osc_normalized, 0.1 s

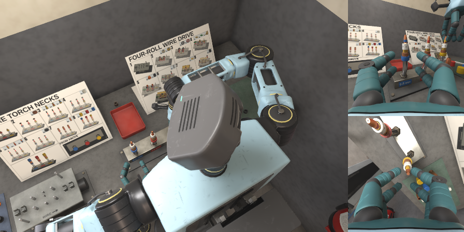R 340 -68 181, 0 0 -100, 82 -57 0, 19, tips 19 -17 131, 19 17 131, -19 17 131, -19 -17 131. L 290 151 120, 90 -38 22, -39 -92 0, 42, tips 19 29 131, 19 -30 132, -19 -29 131, -19 29 131. Base. Camera -88 165 1079, 45 -23 -86, -49 -87 -2

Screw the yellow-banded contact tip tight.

[0.018, -0.009, 0.000, 0.000, 0.000, 0.256, 0.67, 0.000, 0.000, 0.000, 0.000, 0.000, 0.000, 0.000, 0.000, 0.000, 0.000, 0.000, 0.000, 0.000, 0.000, 0.000, 0.000, 0.000, 0.000, 0.25, 0.000, 0.000, 0.000, 0.000, 0.000, 0.000, 0.000, 0.000, 0.000, 0.000, 0.000, 0.000, 0.000, 0.000, 0.000]
